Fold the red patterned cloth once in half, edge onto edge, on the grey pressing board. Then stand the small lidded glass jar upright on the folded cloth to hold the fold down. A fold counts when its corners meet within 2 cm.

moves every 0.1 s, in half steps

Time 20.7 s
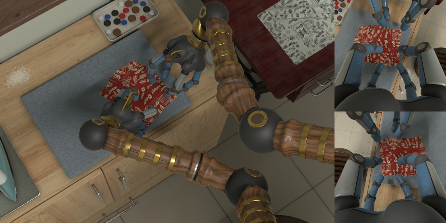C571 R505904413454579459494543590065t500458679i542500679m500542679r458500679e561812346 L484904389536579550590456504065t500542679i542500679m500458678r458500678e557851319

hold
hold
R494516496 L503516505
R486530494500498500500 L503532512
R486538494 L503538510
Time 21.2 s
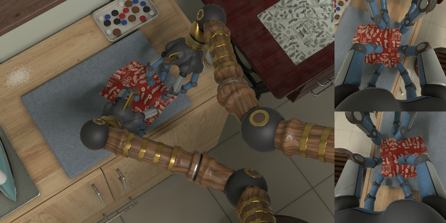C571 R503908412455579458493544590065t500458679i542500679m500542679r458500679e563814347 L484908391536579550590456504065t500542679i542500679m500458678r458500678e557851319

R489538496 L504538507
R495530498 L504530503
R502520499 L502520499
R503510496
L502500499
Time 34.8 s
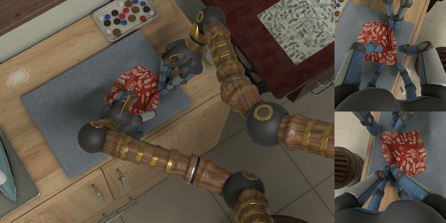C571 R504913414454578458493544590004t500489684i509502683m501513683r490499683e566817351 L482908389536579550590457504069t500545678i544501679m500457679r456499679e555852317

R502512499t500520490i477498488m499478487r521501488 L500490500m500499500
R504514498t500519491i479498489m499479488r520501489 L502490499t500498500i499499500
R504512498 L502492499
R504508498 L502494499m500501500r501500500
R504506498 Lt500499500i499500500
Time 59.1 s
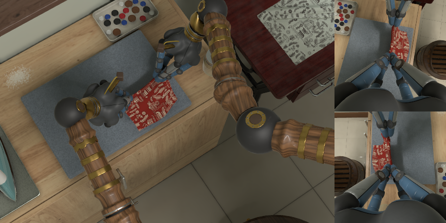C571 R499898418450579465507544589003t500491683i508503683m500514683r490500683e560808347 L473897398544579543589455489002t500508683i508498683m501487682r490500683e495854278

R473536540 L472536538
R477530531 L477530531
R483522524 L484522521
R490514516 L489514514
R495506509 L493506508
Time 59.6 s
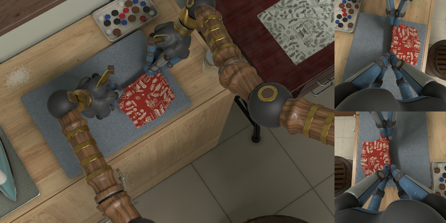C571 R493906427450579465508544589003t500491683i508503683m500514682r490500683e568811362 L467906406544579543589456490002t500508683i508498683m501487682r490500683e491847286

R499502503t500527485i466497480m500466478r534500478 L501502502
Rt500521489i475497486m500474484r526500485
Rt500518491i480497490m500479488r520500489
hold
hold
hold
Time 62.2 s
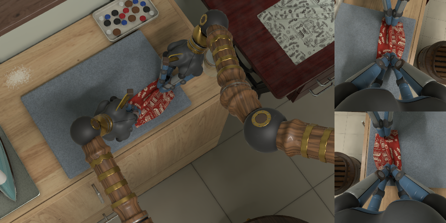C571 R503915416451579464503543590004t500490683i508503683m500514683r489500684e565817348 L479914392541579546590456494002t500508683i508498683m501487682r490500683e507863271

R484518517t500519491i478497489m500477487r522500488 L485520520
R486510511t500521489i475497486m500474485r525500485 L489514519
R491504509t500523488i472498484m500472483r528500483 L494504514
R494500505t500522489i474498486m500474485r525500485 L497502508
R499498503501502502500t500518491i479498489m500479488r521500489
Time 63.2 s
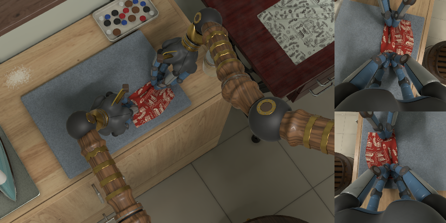C571 R499917420450579464504543590006t500488681i512501681m500515679r486500680e568818355 L476918397541579546590457494006t500512681i511499681m500485679r486500680e503860276

Rt500491498i508499496m500505498r493501496 Lt500510499i513501500m500495498r492500497
Rt500494499m500503500r497500498 Lt500505499i505501498m500496500r496500498
Rt500496501i501500501r500500499 Lm500499500r499500499
Rt500497500i502500501m500502501r498500501 Lt500501499i500500498m500499501r499500501
R503498496t500497500i502500500 L504498498t500503500i502500500m500498501r498500501
R502498495t500497500i503500500m500503501 L506498499t500504500i503500500m500497500
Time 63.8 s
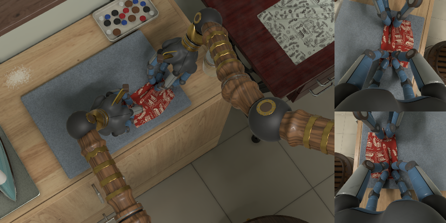C571 R499917419450579464504543590019t500480679i519500679m500519679r480500679e568818355 L476918397541579546590457494018t500519679i519500679m500481679r481500679e503860275

R503498492t500497500i504500500m500504500r497500500 L510498497t500504500i504500500m500496500r496500500
R505496491i503500500 L510498497
R505496491t500496500i505500500m500506500r495500500 L510496497t500504500i505500500m500494500r492500500
R505496491t500498500i502500500m500503500r497500500e499494507 L512496497i503500500m500495501r493500501
R505496491t500495500i505500500m500505500r494500500 L512496497t500505500i505500500m500494501r492500501
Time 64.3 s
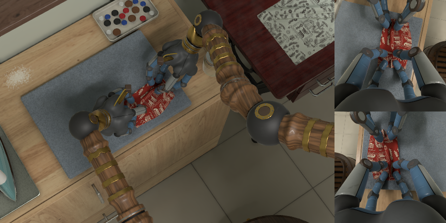C571 R500917418450579464504543590028t500476679i524500679m500524679r477500678e567818352 L478917397541579546590457494028t500524679i524500679m500476678r476500678e504861275

R505496491t500498500i502500500m499503500r496500500 L512496497t500503500
R503496492t500495500i506500500m500506500r494500500 Lt500505500i506500500m500494500r492500501
R504494494t500498500i503500500m500503500r497500501 L508498498t500503500i504500500
R502494495t500494500i506500500m500506500r494500501 L508496498t500505500i506500500m499492500r490500501
R501496493t500497500i503500501m500502501r497500501 L508496498t500503500i503500500
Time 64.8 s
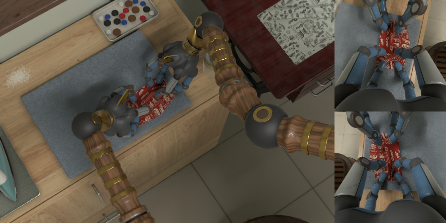C571 R500916416450579464504543590040t500470679i530500679m500530678r470500679e566817350 L480916396541579546590457494042t500531679i531500679m501469678r469500678e505861274

R503496492t500494500i506500500m500506500r494500500 L508496498t500505500i505500500m499491500r489500501
R504496494t500498500i502500500m500502500r497500500 L508496498m499492500r490499501
R502496495t500494500i506500500m500506500r492500500 L508498498t500505500i506500500m499490500r489499501
R502496495t500498500i502500500m500503500r496500500 L508498498t500504500m499492501r490499501
R504494494t500494500i506500500m500506500r493500500 L508498498t500505500i505500500m500491501r488500502
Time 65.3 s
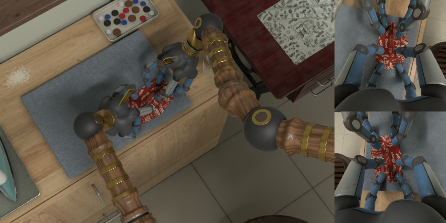C571 R500916414450579464504543590053t500463679i536500679m500536679r464500678e565817348 L481916396541579546590457494058t500537679i537500678m499460677r460499677e506862274

R504496494i505500500m500505500r494500500 L508498498m500492502
Rr496500500 Lr491501503
Lm500495502
Rr499500501 Lr494501503
Lm500497502
R504494498 L504500498
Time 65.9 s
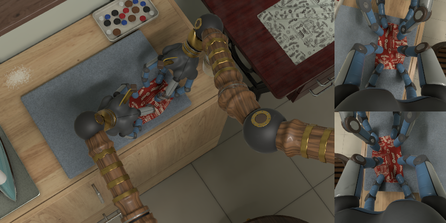C571 R500915414450579464504543590061t500459679i541500679m500540678r460500678e565817348 L482915396541579546590457494064t500541679i540500679m500457678r457500679e506862273

R507480501r498500501 L503492496m500498502r495501502
R511462504r499500500 L500480496r496501502
R520444508500504500500 L497464495m500501500
R529436510499512498500t500497500i502500500m500503501r498500500 L494452492500498500500m500504499r505500499e483490497
R542444513501522497500t500492500i508500500m500508500r492500500 L492446484500496500500r506499498
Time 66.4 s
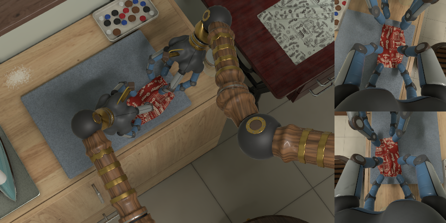C571 R505903416448579468510543590064t500458679i542500679m500542679r458500679e561813342 L480907394540579546590457495064t500541679i540500679m500457680r455501680e505862272

R553456517500530496500t500487500i513500500m500513500r487500500 L490446474500494500500m500503499r506499498
R555464518499534494500t500484500i517500500m500517500r483500500e483478475 L488452461500490500500
R553466518499534494500t500484500i517500500m500517500r484500500e484474477 L487458455500486500500
R553466518500534496500 L485462452500484500500
R555466518500536496500 L486464449499484498500
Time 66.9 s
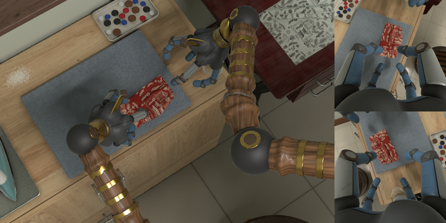C571 R519893422444582486540541582106t500437679i563500679m500563679r438500679e555806332 L476895383534579551590457506063t500541679i540500679m500459679r459500679e509866265

R558470518499536494500 L486464449499484498500
R559476520499534494500 L484464450500484500500
R562488523499534494500r499500500 L486464449500484500500
R568498525501536493500e496490495 L484464450497484499500
R570502526502536495500e495488498 L485464452497484499500
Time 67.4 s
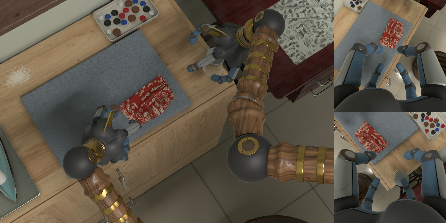C571 R536889429447585505568539562108t500436679i564500679m500564679r437500679e553802327 L471885369526579556588457521063t500541679i540500679m500459679r459500679e516870258

R570502524502534495500e498496501 L487464451500484500500
R562502523500530496500 L490468456500486500500
R552502519500526496500 L489472463497488499500
R540502514500520496500 L494480474499492498500
R529500508501512497500 L496486482500496500500
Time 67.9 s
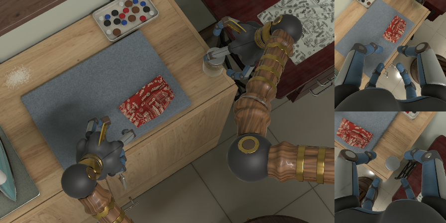C571 R550890434452586517582536544108t500436679i564500679m500564679r436500679e552801327 L467878359519579559584456531063t500541679i540500679m500459679r459500679e520872255

R515500504501506497500 L497492490
R507500501
hold
hold
L504496500500498500500
hold
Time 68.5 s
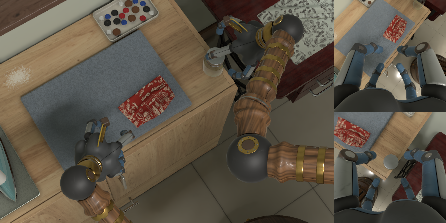C571 R551890435454587518583535543108t500436679i564500679m500564679r436500679e552801327 L467877358519579559584456532063t500541679i540500679m500459679r459500679e520872254

R500506500 L504498498
R497522504
R494538505
R492550506
R490554507
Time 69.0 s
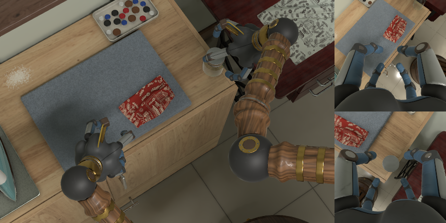C571 R550897436454587518583535543108t500436679i564500679m500564679r436500679e554805328 L467877358519579559584456532063t500541679i540500679m500459679r459500679e521872254

R490556507503502501500e512526512
R489550505e510520511
R490542503
R494530501
R496520502
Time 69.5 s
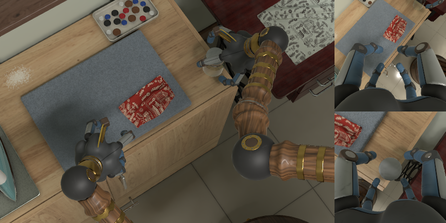C571 R546911438454587519583535542108t500436679i564500679m500564679r436500679e557811330 L467877358519579559584456532063t500541679i540500679m500459679r459500679e521872254

R500510500
R502504499
hold
hold
Rt500505500i495500500m500495500r505500500
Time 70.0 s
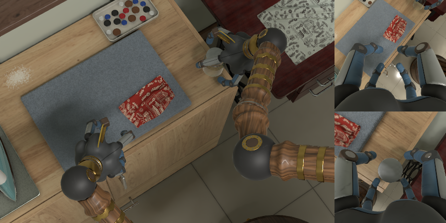C571 R546913438454587519583535542108t500436679i564500679m500564679r436500679e557812330 L467877358519579559584456532063t500541679i540500679m500459679r459500679e521872254

hold
Rt500505500i495500500m500495500r505500500
Rt500506500i495500500m500495500r505500500
Rt500506500i495500500m500495500r505500500
Rt500506500i495500500m500495500r505500500
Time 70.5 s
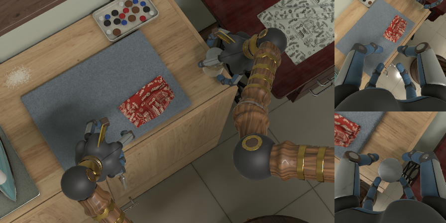C571 R546913438454586519583535542091t500445679i556500679m500556679r444500679e557812330 L467877358519579559584456532063t500541679i540500679m500459679r459500679e521872254

Rt500506500i495500500m500495500r505500500
Rt500506500i495500500m500495500r505500500
Rt500506500i495500500m500495500r505500500
Rt500506500i495500500m500495500r505500500
Rt500506500i495500500m500495500r505500500
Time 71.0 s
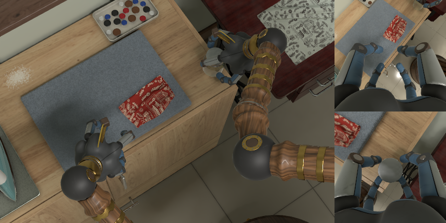C571 R546913438454586519583535542075t500455679i549500679m500549679r451500679e557812330 L467877358519579559584456532063t500541679i540500679m500459679r459500679e521872254

Rt500506500i495500500m500495500r505500500
Rt500506500i495500500m500495500r505500500
Rt500501500i495500500m500495500r505500500
Ri495500500m499500500r502500500
Ri494500500r500500499
Rt500506498i496500498m500494498r506500498
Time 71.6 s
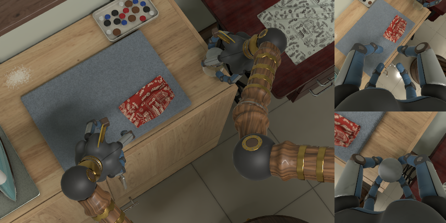C571 R546913438454587519583535542069t500457680i543500679m500546679r455500679e557812330 L467877358519579559584456532063t500541679i540500679m500459679r459500679e521872254

Rt500511497i490500496m500487496r513500496
Rt500515494i484500493m500480493r520500493
Ri484499494m500480493r520500493
hold
Rm499480493r518500493
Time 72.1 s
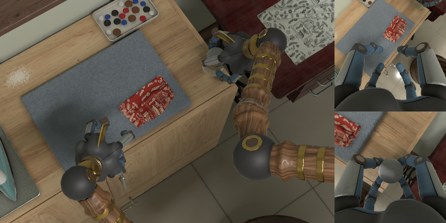C571 R546913438454587519584535542064t500461678i540501678m501545679r458500679e557812330 L467877358519579559584456532063t500541679i540500679m500459679r459500679e521872254

Rt500512496
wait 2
R499480498
R495462494
R488446488498498501500
R479436484
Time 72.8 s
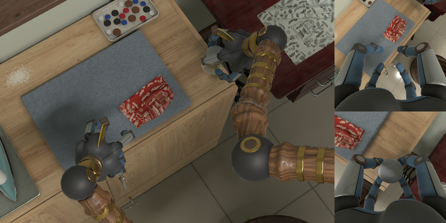C571 R544906436453587519583536543064t500461679i540501678m501545679r458500679e555808328 L467877358519579559584456532063t500541679i540500679m500459679r459500679e521872254

R456448473500494500500
R434472456500492500500m497480493e486474462
R422486449500492500500e489478459
R419492448500490500500e491484460
R419494448501490502500e495490462
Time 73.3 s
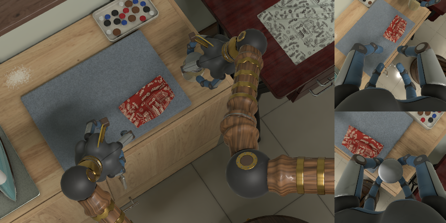C571 R525899425452587515580535548064t500461679i540501678m500545679r457500679e552801317 L467877358519579559584456532063t500541679i540500679m500459679r459500679e521872254

R422494449501490502500e496490469
R419494448500490500500
R421496447500492500500
R424500448501492502500
R429506455501492502500
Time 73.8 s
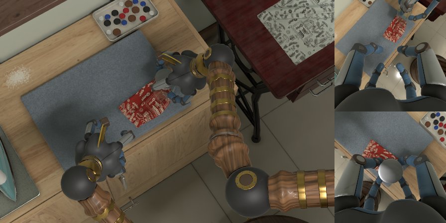C571 R502899411451587511576535555064t500461679i540501678m500545679r457500679e551799306 L467877358519579559584456532063t500541679i540500679m500459679r459500679e521872254

R445518465
R463528474
R478524482e501506506
R488514490i486498495r518501493e500504509
R497504495
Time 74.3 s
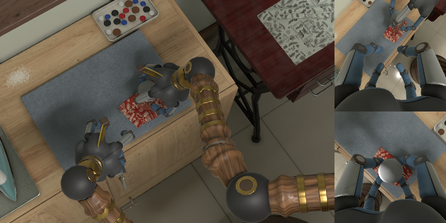C571 R492904405451586511574536557064t500461679i540501678m500545679r457500679e551801305 L467877358519579559584456532063t500541679i540500679m500459679r459500679e521872254

R503500496
hold
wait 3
R504498500
hold
hold
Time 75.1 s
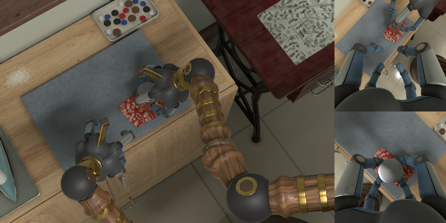C571 R492905404451586511574536557064t500461679i540501678m500545679r457501679e552801305 L467877358519579559584456532063t500541679i540500679m500459679r459500679e521872254

Rm496480493r518502493
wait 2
R502500499
R502504499
R504506500
R504506500
R502506499
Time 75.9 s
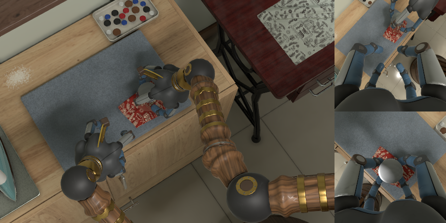C571 R492907404451586511574536557064t500461679i540501678m500545679r457501679e552802305 L467877358519579559584456532063t500541679i540500679m500459679r459500679e521872254

R502506499
R504506498
R504496498
hold
hold
